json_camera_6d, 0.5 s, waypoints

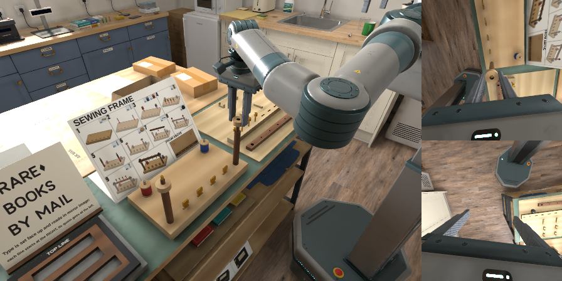R 736 -599 1148, 2 79 62, -85 34 -40, 128. L 89 -68 817, 2 79 61, -76 -39 53, 38. Base. Camera 679, -2 -79 -62
{"right": {"position": [0.736, -0.599, 1.148], "rotation": [0.526, 0.516, -0.676, -0.850, 0.337, -0.405], "gripper": 0.128}, "left": {"position": [0.089, -0.068, 0.817], "rotation": [-0.655, 0.473, -0.590, -0.755, -0.392, 0.525], "gripper": 0.038}, "base": [0.000, 0.000, 0.000]}

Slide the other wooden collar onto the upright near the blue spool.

{"right": {"position": [0.736, -0.599, 1.148], "rotation": [0.526, 0.516, -0.676, -0.850, 0.336, -0.405], "gripper": 0.128}, "left": {"position": [0.088, -0.061, 0.822], "rotation": [-0.655, 0.473, -0.590, -0.756, -0.392, 0.525], "gripper": 0.001}, "base": [0.000, 0.000, 0.000]}
